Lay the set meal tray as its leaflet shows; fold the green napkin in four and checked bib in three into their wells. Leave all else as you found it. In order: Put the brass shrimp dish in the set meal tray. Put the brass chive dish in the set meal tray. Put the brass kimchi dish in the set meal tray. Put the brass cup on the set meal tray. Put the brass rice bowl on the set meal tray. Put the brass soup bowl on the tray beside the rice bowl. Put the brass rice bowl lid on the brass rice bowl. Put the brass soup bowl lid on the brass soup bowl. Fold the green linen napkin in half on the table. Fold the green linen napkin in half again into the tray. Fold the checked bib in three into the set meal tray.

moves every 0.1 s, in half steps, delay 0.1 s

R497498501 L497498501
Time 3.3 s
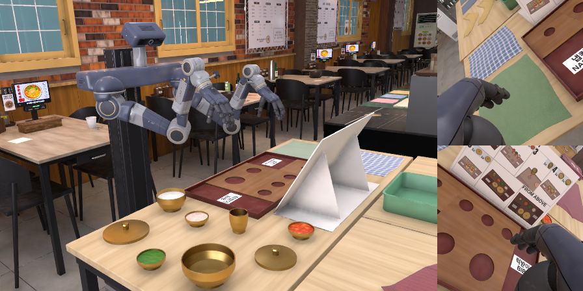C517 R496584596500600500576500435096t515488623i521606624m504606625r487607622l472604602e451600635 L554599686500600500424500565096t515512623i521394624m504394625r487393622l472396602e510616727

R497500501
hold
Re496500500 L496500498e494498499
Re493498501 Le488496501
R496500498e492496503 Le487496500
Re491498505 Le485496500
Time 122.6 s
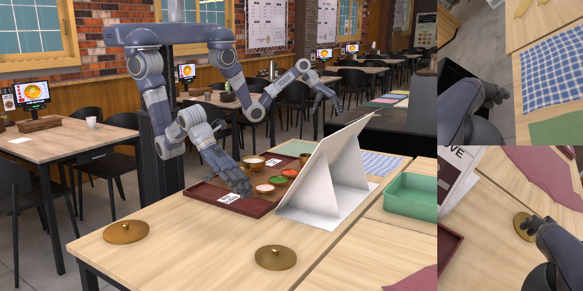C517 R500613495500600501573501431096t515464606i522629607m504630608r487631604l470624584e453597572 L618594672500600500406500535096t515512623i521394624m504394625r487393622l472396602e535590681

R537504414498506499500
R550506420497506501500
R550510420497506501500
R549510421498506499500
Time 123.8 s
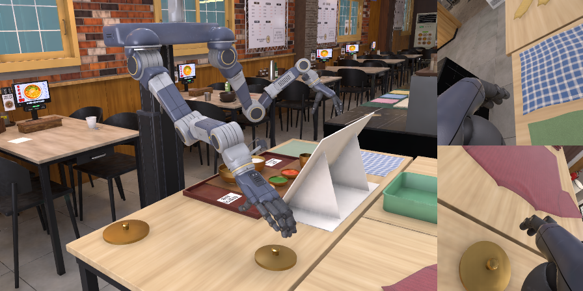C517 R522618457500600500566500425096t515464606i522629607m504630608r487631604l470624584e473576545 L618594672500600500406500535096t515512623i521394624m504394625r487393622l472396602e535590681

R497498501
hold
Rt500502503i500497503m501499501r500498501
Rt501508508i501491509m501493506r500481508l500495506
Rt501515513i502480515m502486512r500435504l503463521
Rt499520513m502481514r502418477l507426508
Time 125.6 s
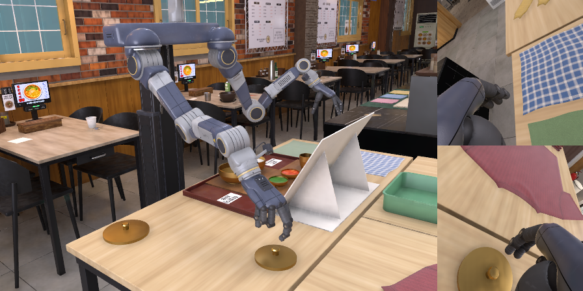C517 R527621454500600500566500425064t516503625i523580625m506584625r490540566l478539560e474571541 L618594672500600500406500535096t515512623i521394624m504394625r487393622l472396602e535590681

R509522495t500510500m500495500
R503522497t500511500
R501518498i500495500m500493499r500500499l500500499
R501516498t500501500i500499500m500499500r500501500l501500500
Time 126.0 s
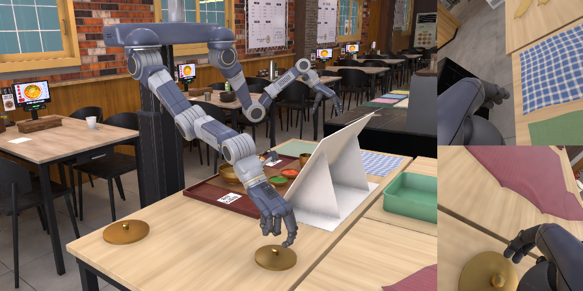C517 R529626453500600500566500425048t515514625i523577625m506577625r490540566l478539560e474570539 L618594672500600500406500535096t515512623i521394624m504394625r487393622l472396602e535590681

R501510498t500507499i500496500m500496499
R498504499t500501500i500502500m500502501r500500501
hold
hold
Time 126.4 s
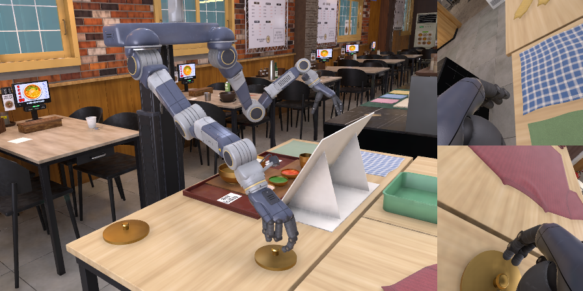C517 R530628452500600500566500425042t515519624i523575625m506575625r490540566l479539560e473569538 L618594672500600500406500535096t515512623i521394624m504394625r487393622l472396602e535590681

Rm500501500
hold
R497498503
hold
hold
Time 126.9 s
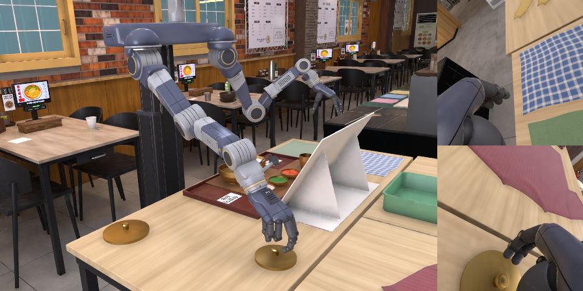C517 R530628452500600500566500425045t515517625i523577625m506577625r490540566l479539560e473569538 L618594672500600500406500535096t515512623i521394624m504394625r487393622l472396602e535590681

R498500504
R498504504
R497508501
R497510501
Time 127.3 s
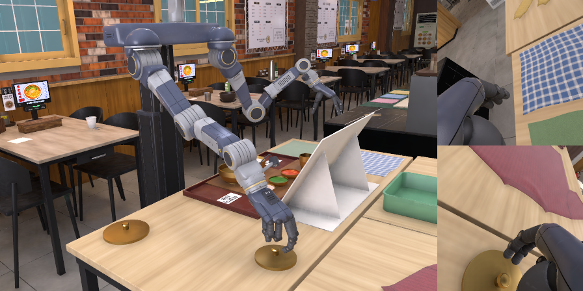C517 R530629453500600500566500425045t515517625i523577625m506577625r490540566l479539560e473570538 L618594672500600500406500535096t515512623i521394624m504394625r487393622l472396602e535590681

R497508501
R497510503
R497512503
R497510501
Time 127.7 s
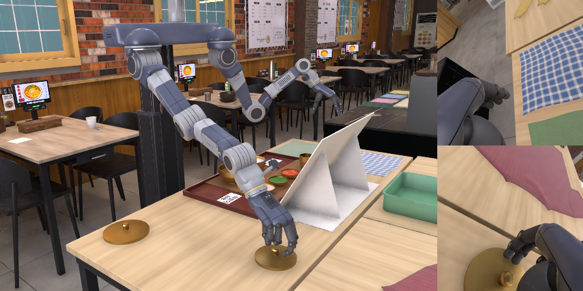C517 R530631453500600500566500425045t515517625i523577625m506577625r490540566l479539560e473570538 L618594672500600500406500535096t515512623i521394624m504394625r487393622l472396602e535590681

R498508499
R499508502
hold
hold
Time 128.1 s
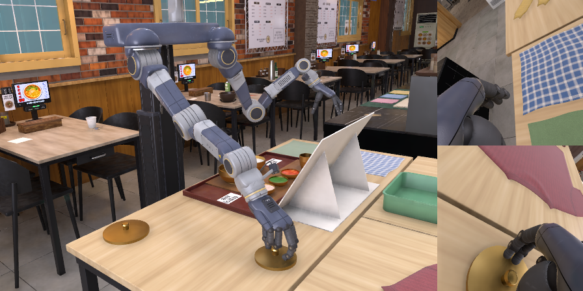C517 R530633453500600500566500425045t515517625i523577625m506576625r490540566l479539560e473569537 L618594672500600500406500535096t515512623i521394624m504394625r487393622l472396602e535590681

Rt500503500i500498500m500498500
Rt500505500i500496500m500495500
Rt500505500i500496500
Rt500505500i500496500m500495500
Rt500504500i500496500m500495500
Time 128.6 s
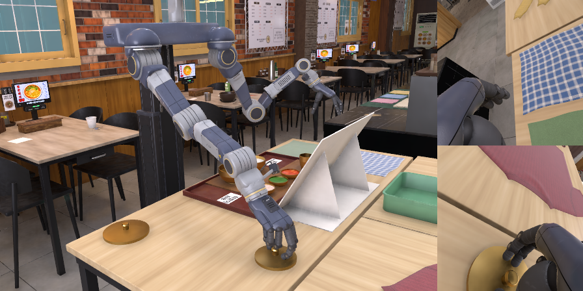C517 R530633453500600500566500425035t515522625i523573625m506572625r490540566l479539560e473569537 L618594672500600500406500535096t515512623i521394624m504394625r487393622l472396602e535590681

Rt500504500i500496500m500495500
Rt500505500i500496500m500495500
Rt500505500i500496500m500495500
Rt500505500i500496500m500495500
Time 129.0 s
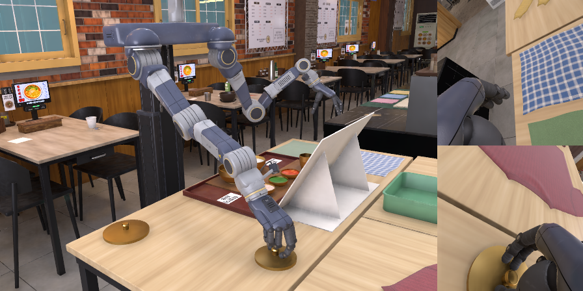C517 R530633453500600500566500425025t515527625i523568625m506565625r490540566l479539560e473569537 L618594673500600500406500535096t515512623i521394624m504394625r487393622l472396602e535590681

Rt500505500i500496500m500495500
Rt500505500i500496500m500495500
Rt500506499i500496500m500495500
Rt500506499i500496500m500495500
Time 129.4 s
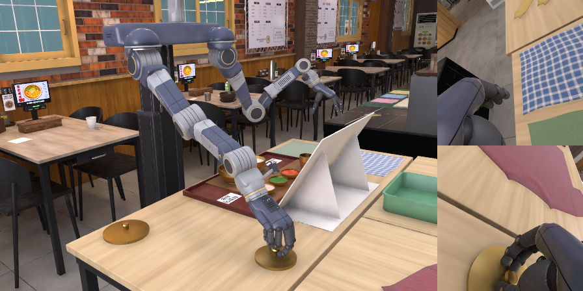C517 R530633453500600500566500425016t515531625i523563625m506560626r490540566l479539560e473569537 L618594672500600500406500535096t515512623i521394624m504394625r487393622l472396602e535590681

Rt500501499i500496500m500500499
Ri500495500m500500499
Ri500495500
Ri500495500
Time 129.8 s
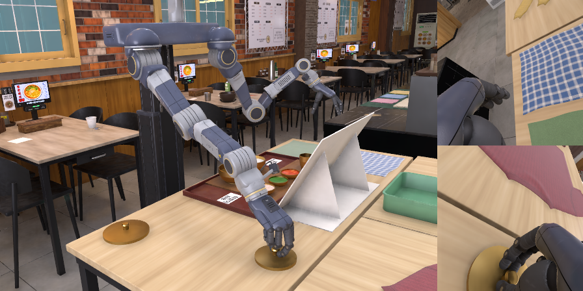C517 R530633453500600500566500425013t515531624i523558625m506560625r490540566l479539560e473569537 L618594672500600500406500535096t515512623i521394624m504394625r487393622l472396602e535590681

Rt500499500i500495500
Ri500495500
Rt500502500i500499500
Rt501511497i499497498m500495498r500500498l500500498
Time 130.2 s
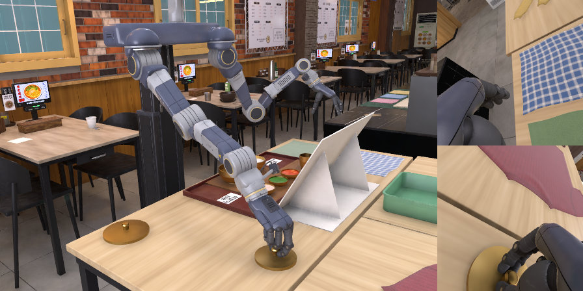C517 R530633453500600500566500425011t515530624i523553626m506560625r490540566l479539560e473569537 L618594672500600500406500535096t515512623i521394624m504394625r487393622l472396602e535590681

Rt502519494i498494496m499492496r500500497l500500497
Rt502521493i498492496m499490496
Rt501516495i499495498r500500497l501500497
Rt499510497i500499500m500491497r500500497
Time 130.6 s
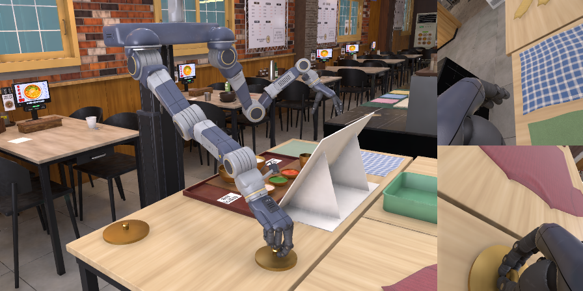C517 R530633453500600500566500425003t517536623i522549623m506560625r490540563l479539557e473569537 L618594672500600500406500535096t515512623i521394624m504394625r487393622l472396602e535590681

Rt499509497l501501498
Rm500491496r500500497l500500498
R497496501t498509497l500500498
R497494503
R497488501r500501497l500501498
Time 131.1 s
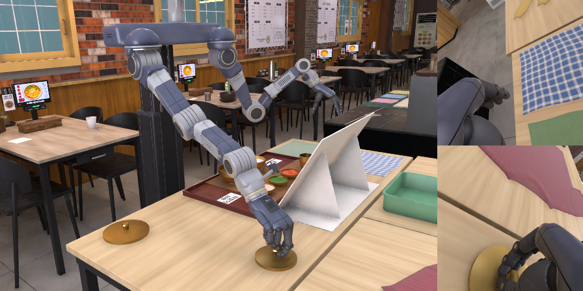C517 R530633453500600500566500425004t517536623i522550624m506559625r490540560l479539554e473569537 L618594672500600500406500535096t515512623i521394624m504394625r487393622l472396602e535590681

R497484501t498511497i500498500m499490496
R497482501
R497484501
R498486499t498513496i499497499m500488495r499501499l500501499
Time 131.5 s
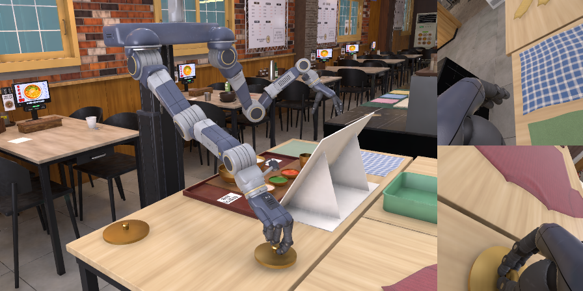C517 R530630453500600500566500425004t516536624i523549624m505560625r490541557l479540552e473570538 L618594672500600500406500535096t515512623i521394624m504394625r487393622l472396602e535590681

Rt498515494i499496498m500487494
Rt498517493i499495497m500486493
Ri499496498r500502499
Rm499485493
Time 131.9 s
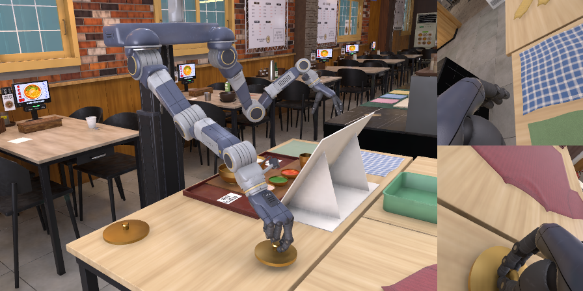C517 R530629453500600500566500425002t516537623i523548623m506560626r490541556l478541551e473569538 L618594672500600500406500535096t515512623i521394624m504394625r487393622l472396602e535590681

R495486502
R492472503
R490458508t498515495i499494498
R488448517
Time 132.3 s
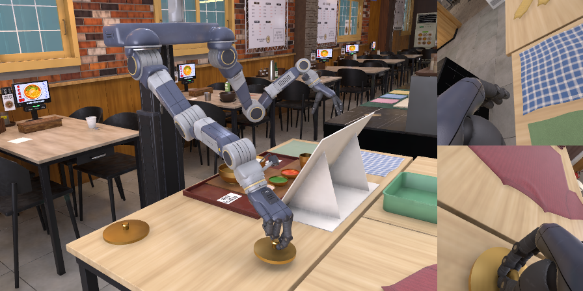C517 R529626453500600500566500425002t516537623i522548623m505560626r490543556l478541551e474571540 L618594672500600500406500535096t515512623i521394624m504394625r487393622l472396602e535590681

R481448533500496500500
R470456550500494500500e502536545
R465466561502492501500
R465474563502492501500t498516494
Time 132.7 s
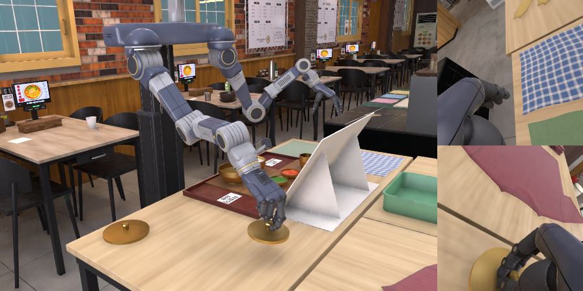C517 R525615461501600500568499427001t516536624i523546623m505559626r490543556l478541551e473579549 L618594672500600500406500535096t515512623i521394624m504394625r487393622l472396602e535590681

R468486565502492501500
R472494566502492501500
R473498569500494500500
R475498570500494500500
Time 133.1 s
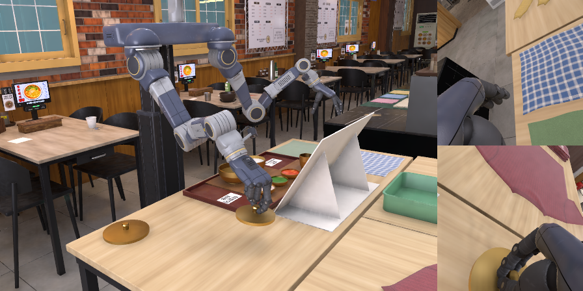C517 R518613475500600500572500431001t516536624i523546623m505559626r490543556l478541551e468588560 L618594672500600500406500535096t515512623i521394624m504394625r487393622l472396602e535590681

R475498570502492501500
R475496570502492501500
R474494572502494501500t497516494
R474494572502494501500
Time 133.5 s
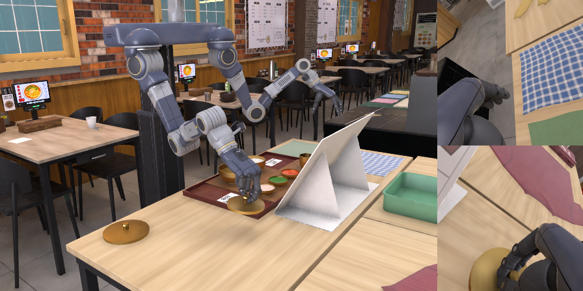C517 R513612491500600499576500435001t516536624i523546623m505559626r490543556l478541551e460594569 L618594672500600500406500535096t515512623i521394624m504394625r487393622l472396602e535590681

R475496570502492501500
R475498568502492501500
R474498567500494500500
R474496572501494498500
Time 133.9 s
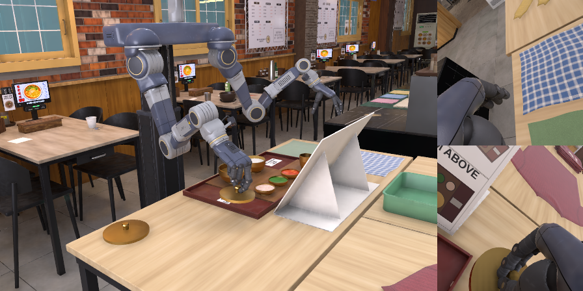C517 R508611506500600500579500439001t515536624i523546623m505559626r490543556l478541551e449599578 L618594672500600500406500535096t515512623i521394624m504394625r487393622l472396602e535590681

R482496573502492501500
R493498574502492501500
R504498572502494501500
R513498572502494501500t496516494m500485492
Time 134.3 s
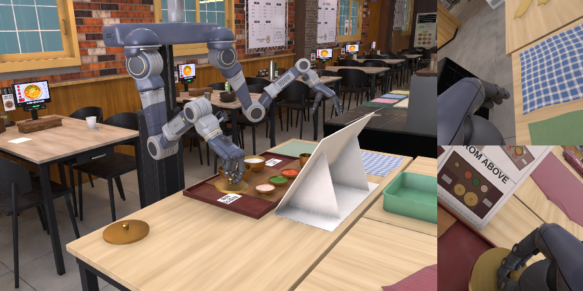C517 R505611522500600500582500443001t515536624i523546623m505559626r490543556l478541551e438601583 L618594673500600500406500535096t515512623i521394624m504394625r487393622l472396602e535590681

R517498569500492500500
R517498567500492500500
R517496569501492498500
R517498569503494499500
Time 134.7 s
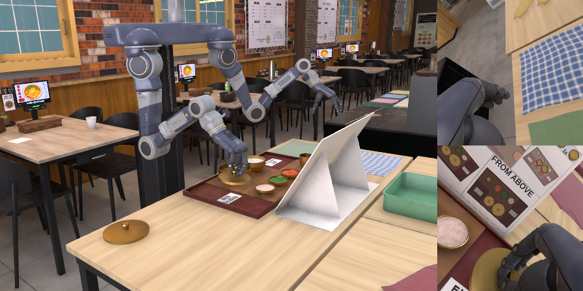C517 R509610538500600500585500447001t514536624i522545623m504559626r490543556l478541551e431601585 L618594672500600500406500535096t515512623i521394624m504394625r487393622l472396602e535590681

R517498569502494501500
R519498568500492500500
R519500568500492500500
R517500567500492500500
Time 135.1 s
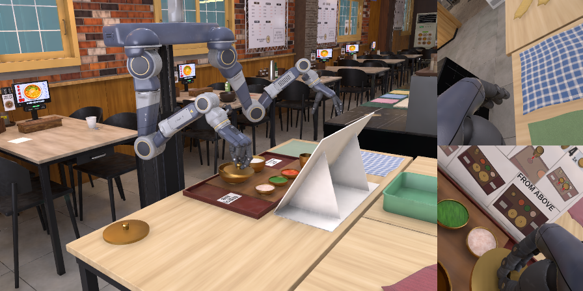C517 R514610553500600500588500452001t514536624i522545623m504559626r490543556l478541551e429601584 L618594673500600500406500535096t515512623i521394624m504394625r487393622l472396602e535590681

R517500569500492500500
R518498572501494498500
R518498572501494498500t496515494i499497498m501484491
R518500572500492500500
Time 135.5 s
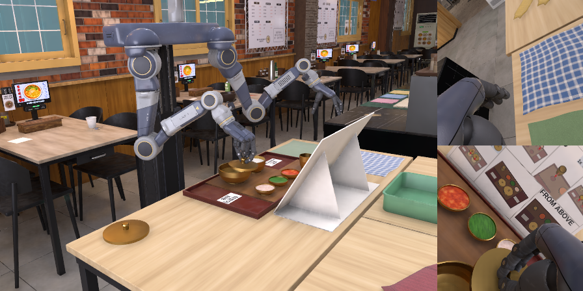C517 R518610568500600500590500456001t514536624i522545623m504559626r490543556l478541551e429601583 L618594672500600500406500535096t515512623i521394624m504394625r487393622l472396602e535590681

R519500573502492501500
R519500573502494501500
R519498573500494500500m500485492
R519496575500492500500
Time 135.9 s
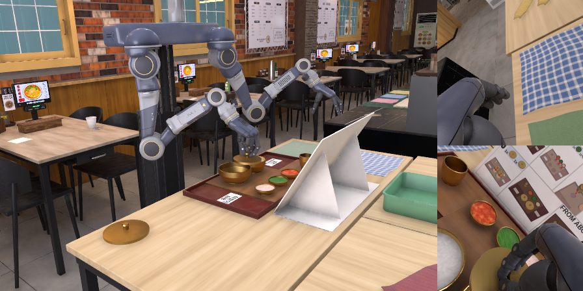C517 R523611584500600500592500461002t513535624i522544622m506559625r490543556l478541551e434601583 L618594672500600500406500535096t515512623i521394624m504394625r487393622l472396602e535590681

R518496572501492498500
R517500567501492498500t499517494m497486493
R515508559500494500500
R511516547500496500500
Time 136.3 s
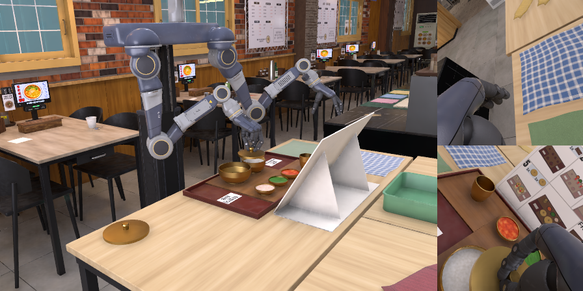C517 R527611600500600500594500466001t512535624i522544622m507559625r490543556l478541551e441601585 L618594673500600500406500535096t515512623i521394624m504394625r487393622l472396602e535590680

R507522528t501517494m499485492
R501522512
R498514504
hold
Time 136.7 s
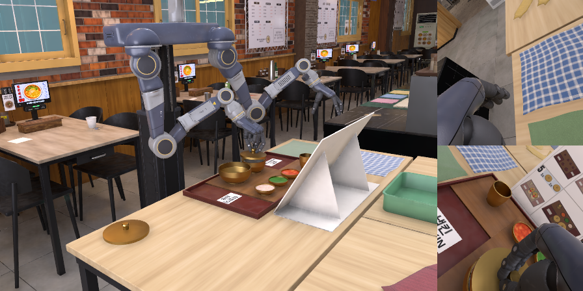C517 R529615605500600500595500468001t512535624i522544622m506559625r490543556l478541551e440601585 L618594673500600500406500535096t515512623i521394624m504394625r487393622l472396602e535590680

hold
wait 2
Rt502516495m499484492
R497498497
hold
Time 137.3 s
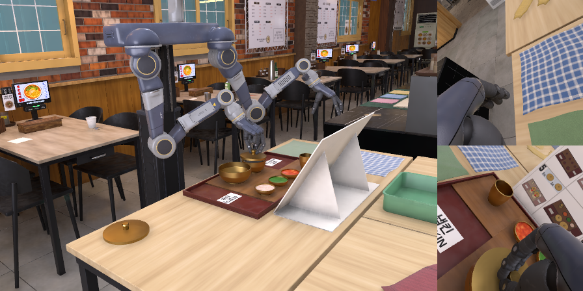C517 R529616605500600500595500468001t513535624i522544622m507559625r490543556l478541551e440601585 L618594673500600500406500535096t515512623i521394624m504394625r487393622l472396602e535590680

hold
hold
R497500501
R497502503500500496500
R495504502502500492500
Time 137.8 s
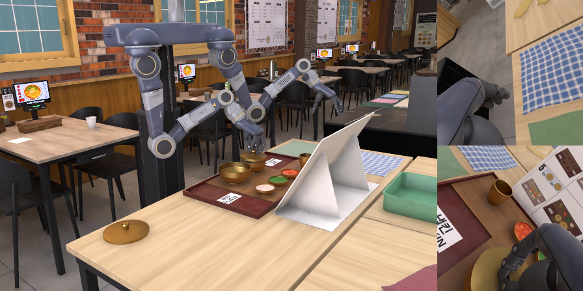C517 R529616605500600500595500468001t513535624i522544622m508559625r490543556l478541551e439601584 L618594673500600500406500535096t515512623i521394624m504394625r487393622l472396602e535590680

R495504502503500493500t502517494
R496506500502500496500
R498506499
R497506501
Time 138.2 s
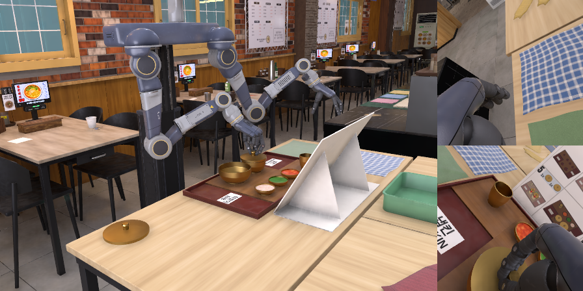C517 R529617605505600502595496468001t514535624i522544622m508559625r490543556l478541551e436601584 L618594672500600500406500535096t515512623i521394624m504394625r487393622l472396602e535590680

R497506501
R497506501t503516494m497484491
R496506500
R496506500
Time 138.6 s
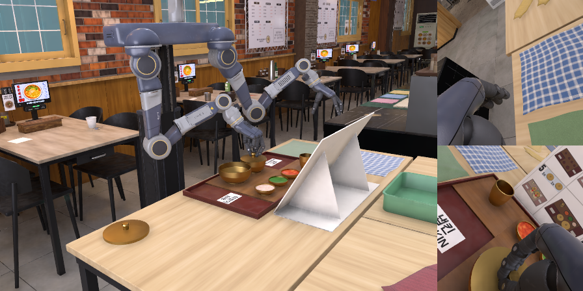C517 R529619605505600502595496468001t515536624i522544622m506559625r490543556l478541551e436601583 L618594673500600500406500535096t515512623i521394624m504394625r487393622l472396602e535590680

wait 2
Rt501509497i499499499m501490495
Rt500502500i500499500m500498500
Rt500499500i500501500m500501500
Rt500498500i501502500m499503500
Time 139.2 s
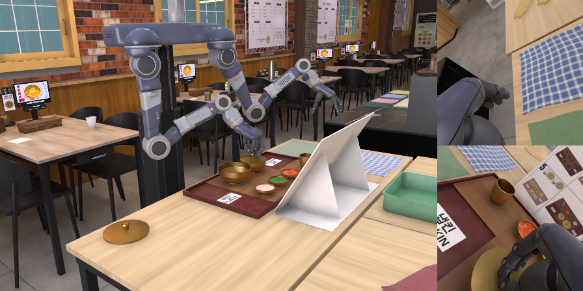C517 R529620605505600502595496468003t515535624i522545623m504560626r490543556l478541551e435601583 L618594672500600500406500535096t515512623i521394624m504394625r487393622l472396602e535590680

Rt500497500i501504500m500503499
Rt500493500i501510501m500506500r500499501l500499501
Rt500482500i502521502m501514500r500499502l501498503
Rt500473500i501522503m501518501r500498506l501498505
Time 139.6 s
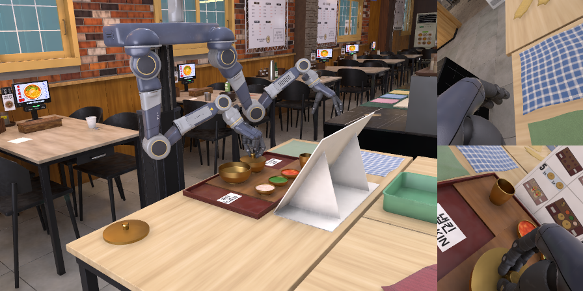C517 R529620605504600502595496468017t515530623i524556623m504567625r490542557l478540552e436601583 L618594673500600500406500535096t515512623i521394624m504394625r487393622l472396602e535590680

Rt500473500i500522502m502512500r500499504
Rt500479499i499514501
Rt500496500m501501500r500498503l500500502
Rt500507501r500498503
